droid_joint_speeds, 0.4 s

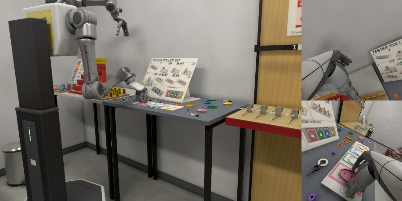R joints -6 7 -14 108 -35 -101 108, 433 -367 871, 22 -4 -98, -13 -99 1, 23, tips 15 23 122, 17 75 124, 7 49 67, -11 47 60. L joints 115 37 -89 78 -95 72 -112, 673 -40 1348, 0 0 -100, -100 0 0, 104, tips 9 10 133, 25 -112 135, 7 -113 135, -11 -113 131. Torso joints 892. Base. Camera -933 -1251 1196, 84 51 -19, 51 -86 -3

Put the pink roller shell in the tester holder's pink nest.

[0.01, 0.00, 0.00, -0.02, 0.00, 0.00, 0.00, 0.93, 0.000, 0.001, 0.001, -0.001, 0.002, 0.000, 0.000, 0.000, 0.000, 0.000, 0.000, 0.000, 0.00, 0.00, 0.00, 0.00, 0.00, 0.00, 0.00, 0.00, 0.000, 0.000, 0.000, 0.000, 0.000, 0.000, 0.000, 0.000, 0.000, 0.000, 0.000, 0.000, 0.000, 0.000, 0.000, 0.000]
